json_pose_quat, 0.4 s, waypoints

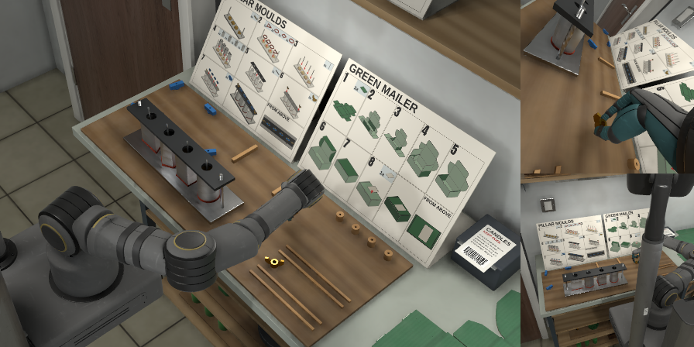R 511 -115 53, 0 0 -100, 58 82 0, 5, tips 12 26 105, 13 51 106, 6 37 57. Base. Camera -308 -939 1349, 47 53 -71, 75 -66 1
{"arm": {"position": [0.511, -0.115, 0.053], "rotation": [0.001, 0.304, 0.953, 0.002], "gripper": 0.005, "thumb": [0.012, 0.026, 0.105], "index": [0.013, 0.051, 0.106], "middle": [0.006, 0.037, 0.057]}, "base": [0.000, 0.000, 0.000]}

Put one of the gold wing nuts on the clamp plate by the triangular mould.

{"arm": {"position": [0.493, -0.009, 0.105], "rotation": [0.002, 0.408, 0.913, 0.001], "gripper": 0.000, "thumb": [0.013, 0.032, 0.103], "index": [0.014, 0.046, 0.104]}}
